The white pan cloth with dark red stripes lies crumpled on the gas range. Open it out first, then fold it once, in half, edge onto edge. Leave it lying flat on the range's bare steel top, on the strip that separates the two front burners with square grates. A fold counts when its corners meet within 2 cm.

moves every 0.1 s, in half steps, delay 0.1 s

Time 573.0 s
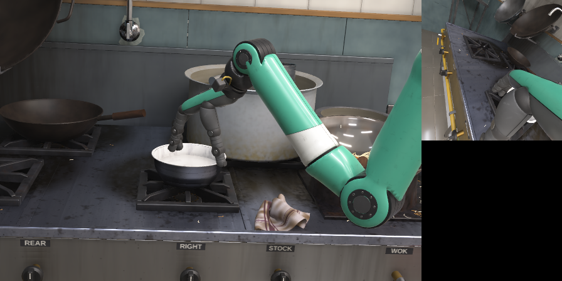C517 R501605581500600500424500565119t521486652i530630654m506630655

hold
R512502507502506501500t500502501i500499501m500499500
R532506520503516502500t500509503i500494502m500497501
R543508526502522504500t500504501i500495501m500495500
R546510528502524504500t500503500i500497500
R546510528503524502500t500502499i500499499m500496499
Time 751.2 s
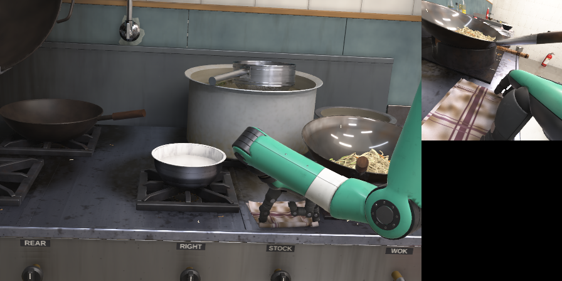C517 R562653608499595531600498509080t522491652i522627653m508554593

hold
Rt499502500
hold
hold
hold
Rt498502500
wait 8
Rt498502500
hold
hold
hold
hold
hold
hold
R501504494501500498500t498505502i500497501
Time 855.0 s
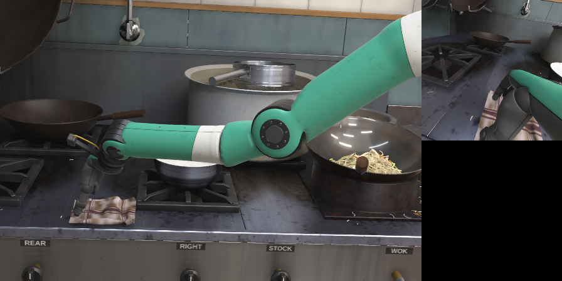C517 R430647603462593503495495600048t521511654i521605655m508554593

hold
hold
hold
R500502500t500499500i500502500
R506508506497500510500
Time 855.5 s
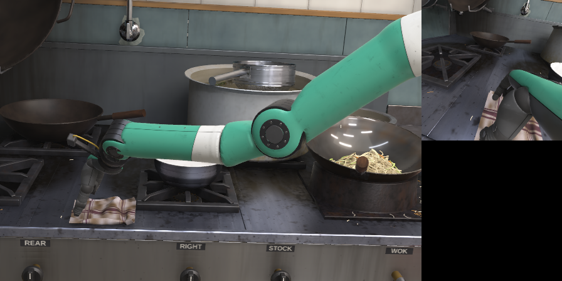C517 R430647603462593503495495600048t521511654i521605655m508554593

R513512510494498519500t500498500i500502500
R515516511494498519500
R509516508495498513500
R505514503
R503514502499500502500
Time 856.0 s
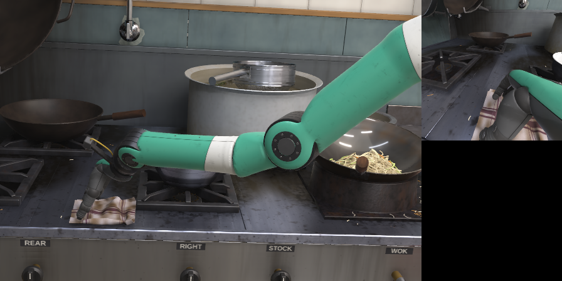C517 R432651604451587498494499600051t521509654i521607655m508554593

R501514503
R499512502
R500508500
Rt500502500i500497500
R496506502501500503500t500507500i501492500m500500497
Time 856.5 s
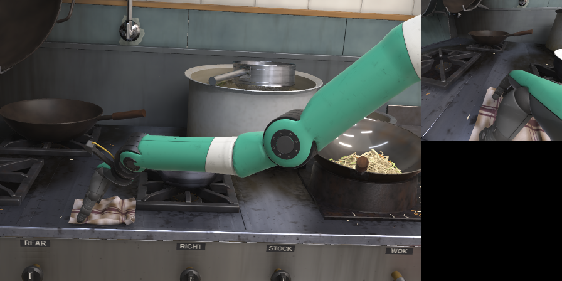C517 R432653605450587497493499600052t522508654i521607655m508554593

R490506506t500512500i501488500m500499496
R488506509501502503500t500511499m500500496
R488506509501500503500t499509499i500494499m500500496
R488506509502500504500t499507499i500496499m500500496
R486504508m500500496
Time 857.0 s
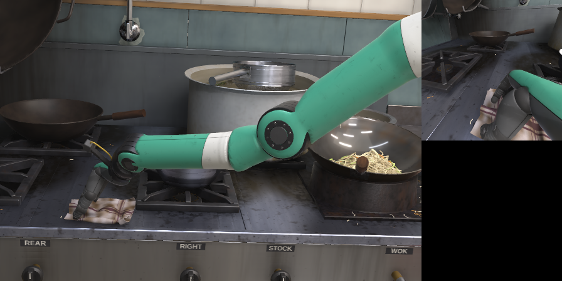C517 R429653607447585497493499600035t523519653i522594654m508554587

R486506508501500503500t498503500
R488506509500500504500m500501499
R488506509501502503500m500500502
R489504507501502503500m500500503
Rt498501500i499501501m500500504
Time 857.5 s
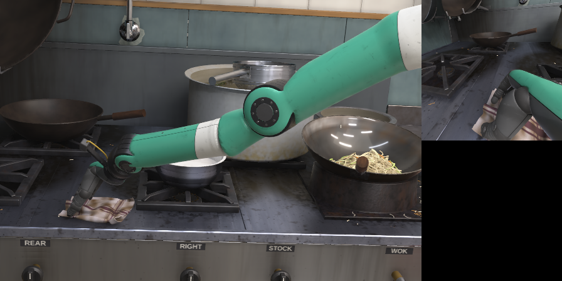C517 R425653610444583497494499600032t523521653i522592654m508554585

Rm500500503
R501504498m500500503
Ri500499500
Rt499502500m500500502
hold
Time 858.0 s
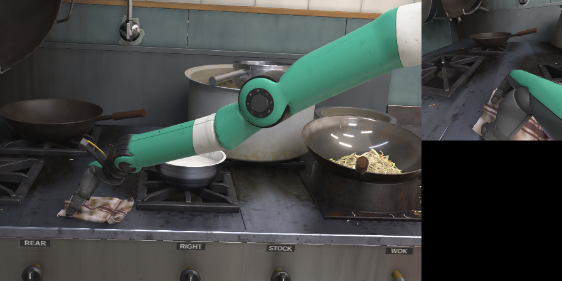C517 R424653610444583497494499600032t522521653i522593655m508554590

hold
hold
Rm500500501
hold
hold
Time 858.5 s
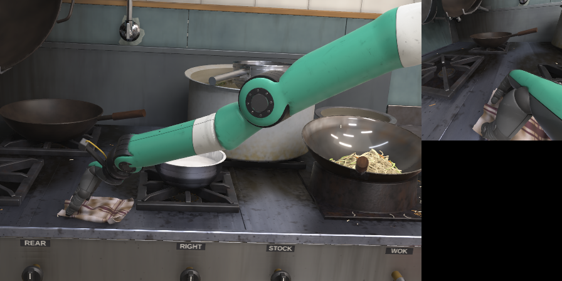C517 R424653610444583497494499600032t523521653i522592655m509554591

hold
hold
hold
hold
hold
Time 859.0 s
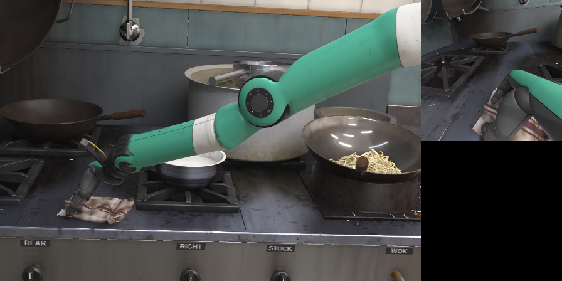C517 R424653610444583497494499600032t523521653i522592655m509554591

hold
hold
hold
hold
hold
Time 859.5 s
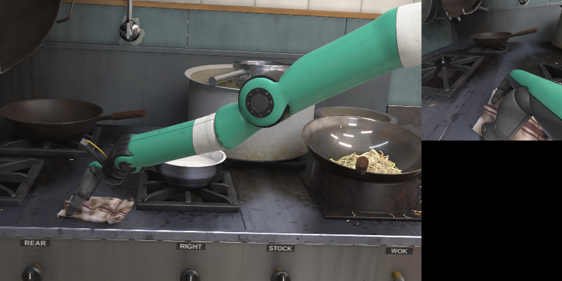C517 R424653610444583497494499600032t523521653i522592655m509554591

hold
hold
hold
hold
hold
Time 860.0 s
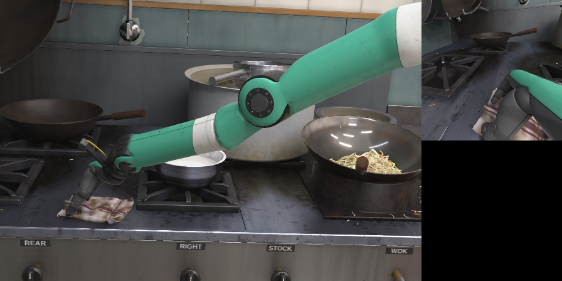C517 R424653610444583497494499600032t523521653i522592655m509554591

hold
hold
hold
hold
hold
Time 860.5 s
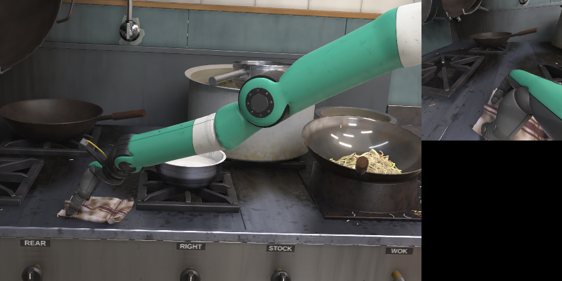C517 R424653610444583497494499600032t523521653i522592655m509554591

hold
hold
hold
hold
hold
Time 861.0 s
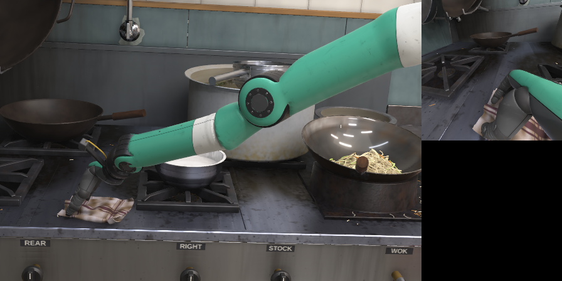C517 R424653610444583497494499600032t523521653i522592655m509554591

hold
hold
Rt499501500
Rt499496500i500505500
Rt499489500i500513500m500501501
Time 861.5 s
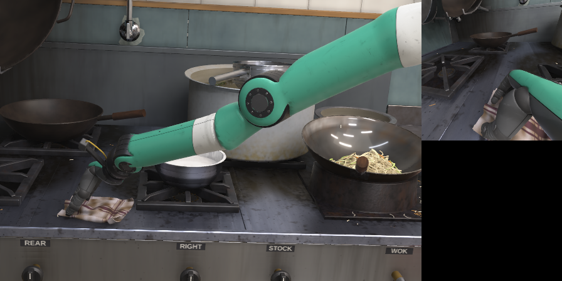C517 R424653610444583497494499600032t523521653i522592655m509554591

Rt499484500i500517500m500501502
Rt499485500i500513500
Rt498488500m500500501
Rt498492500
Rt497495500
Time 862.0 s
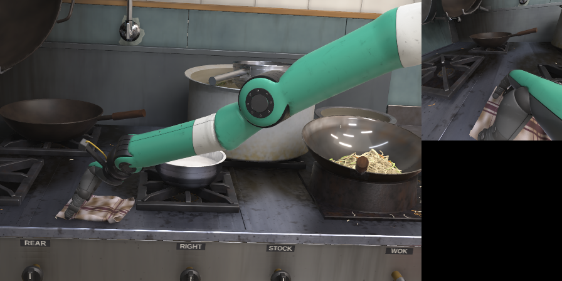C517 R424653610444583497494499600058t523504653i522610655m508555593

Rt497497499
R503500499t498504500i500497500m500500499
R503498499t499513500i500489500m500499496
R500494500t500521500i501483500
R500488500m500500496
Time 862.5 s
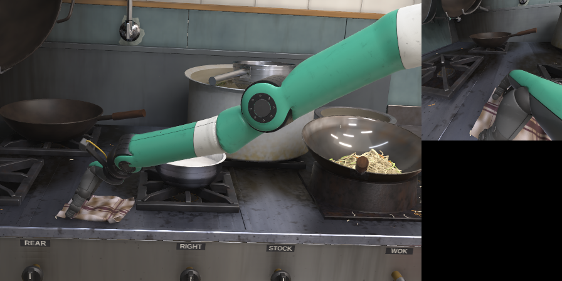C517 R425653610444583497494499600049t522509654i522603655m509554591

R503480499t500511499i500490499m500500496
R507474499501500498500t499494500i499507500m500500504
R515464497501500489500t499486500i499515500
R524456490502500480500t500484500i500517500
R536452486503498474500i500510500
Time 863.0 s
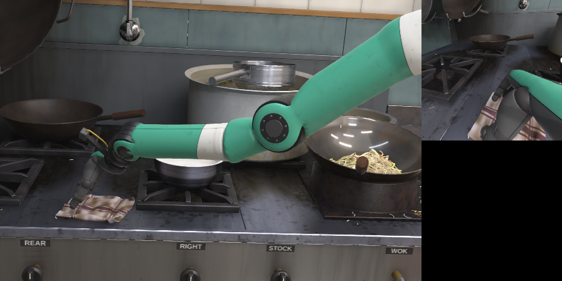C517 R427645609449586498494499600046t521512653i521604655m509554592

R545456482503498470500
R546464480503500467500
R538474482501500470500
R521486491501500482500
hold
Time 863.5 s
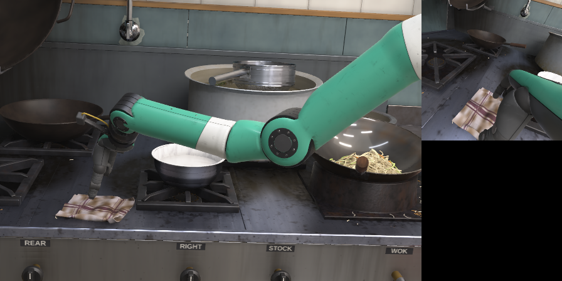C517 R439636605472596500493498600057t522506653i521611655m509554593

R500500500499500497500
hold
R497500501t500502500i500498500
R491508504499498506500t500505500
R485514506499496513500t500510500i500493500m500500497
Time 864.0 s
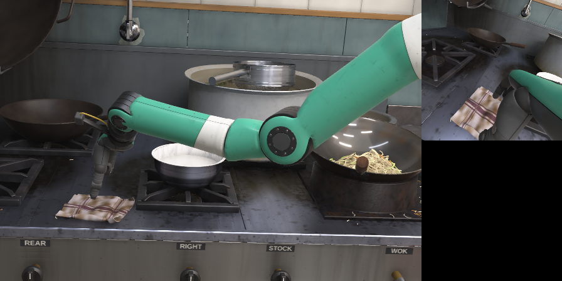C517 R439636605473596499493499600055t521506653i521610655m509554593

R485518506498496515500t500503500i500497500m500501500
R483518506498496515500t500506500i500495500m500500499
R483518506498496515500t500513499i501488499m500500497
R484518507498496515500t500502500i500496500m500500501
R483518506498496515500t500502500i500497500
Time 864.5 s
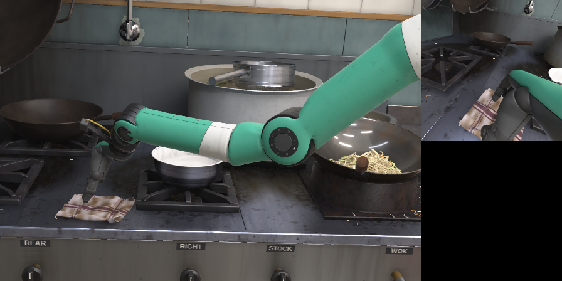C517 R434641606461592497489499599036t521520653i522598654m509554590

R484518505498496515500t500497500
R484516505498496515500t500499500
R485518506499496513500
R493524505500498509500
R499526502t500498501i500502500
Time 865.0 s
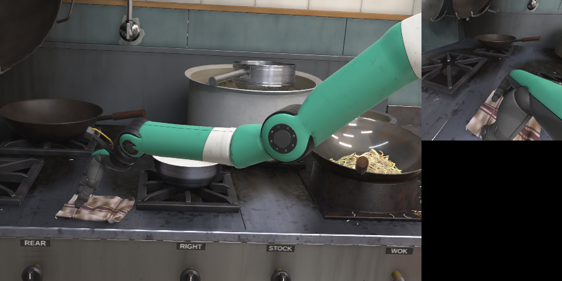C517 R429646608449586494485499599039t522517653i522598655m508554593

R500522500
R499516502t500497500i500503500
R500512504
R500512504t500497500i500503500
R500512504
